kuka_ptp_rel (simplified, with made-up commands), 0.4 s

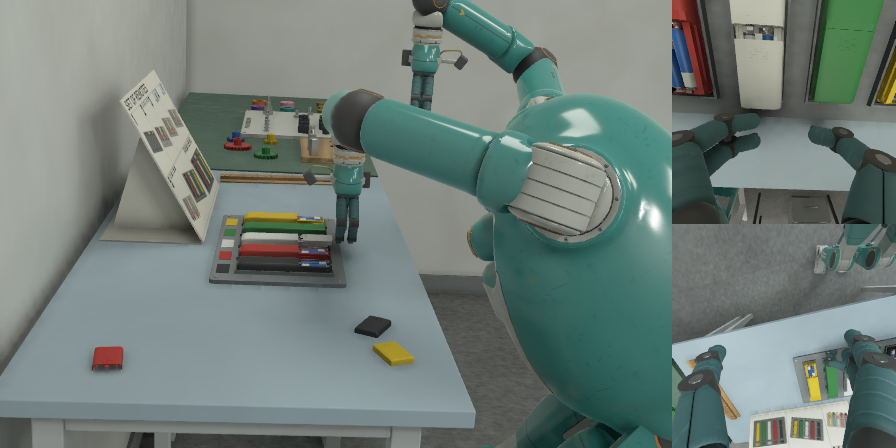R joints -40 94 104 121 -60 115 126, 283 -421 230, 0 0 -100, 0 100 0, 126, tips 0 -75 146, 12 74 147, -12 74 147. L joints 133 0 -88 61 -76 80 7, 405 -238 20, 1 0 -100, 18 -98 0, 47, tips 0 33 130, 12 -31 131, -12 -31 131. Torso joints 358. Base. Camera 254 1369 537, 10 -95 -29, -99 -12 6

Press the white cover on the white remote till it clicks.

R: PTP_REL {A1 0.00, A2 -0.04, A3 -0.02, A4 -0.01, A5 -0.01, A6 0.00, A7 -0.05}
L: PTP_REL {A1 -0.30, A2 -2.10, A3 0.02, A4 -5.10, A5 0.24, A6 0.85, A7 -3.01}
